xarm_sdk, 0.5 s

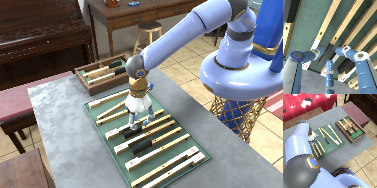R 609 56 69, 0 0 -100, 1 100 0, 29, tips 0 -23 147, 20 12 146, -19 11 146. Base. Camera 878 526 675, -39 -65 -65, -86 52 0
arm.set_servo_cartesian([608.8, 56.2, 69.2, -179.9, -0.1, 179.4])
arm.set_gripper_position(176)
arm.move_thumb(0.0, -22.9, 146.6)
arm.move_index(19.7, 11.8, 146.4)
arm.move_middle(-19.4, 11.2, 146.5)
base.move(0.0, 0.0, 0.0)

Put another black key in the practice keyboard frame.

arm.set_servo_cartesian([610.8, 59.3, 64.7, -180.1, 0.1, 179.5])
arm.move_thumb(0.0, -22.9, 146.0)
arm.move_index(19.5, 11.8, 146.4)
arm.move_middle(-19.7, 11.3, 146.6)
